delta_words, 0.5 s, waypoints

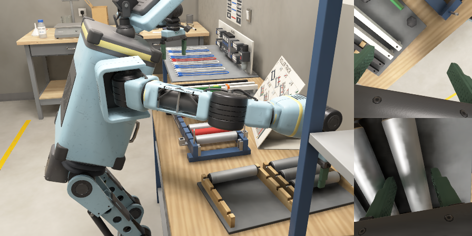R 417 635 942, 0 100 0, 30 0 -96, 52. L -24 418 1696, 0 100 0, -78 0 -62, 110. Base. Camera 682, -1 41 91, 100 2 0

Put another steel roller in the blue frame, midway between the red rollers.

R down 7 near 1 tipaway 0 close 26 L right 0 B500500500
